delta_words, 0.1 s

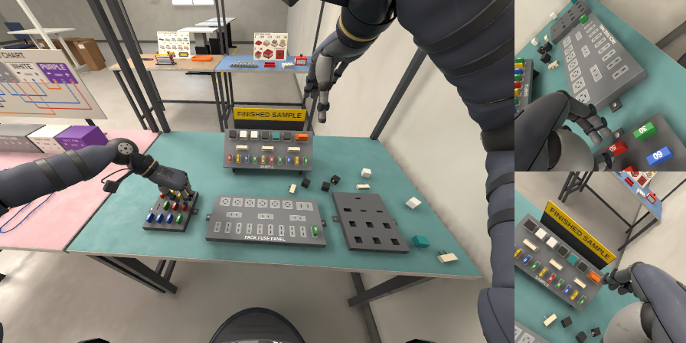R 124 157 362, 0 100 0, 0 0 100, 96, tips 15 -12 123, 21 106 124, 4 106 125, -13 107 122, -28 104 102. L -260 484 344, 0 100 0, -100 0 5, 13, tips 15 -33 124, 24 -60 125, 6 -61 126, -10 -40 66, -21 -39 60. Base. Head 0 45. Camera 556, 0 71 71, 100 0 0

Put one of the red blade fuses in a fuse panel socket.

R right 0t500500500 L right 1 down 8 cw 1 close 1t500500500i500500500m500500500r500501499l501500500 B500500500
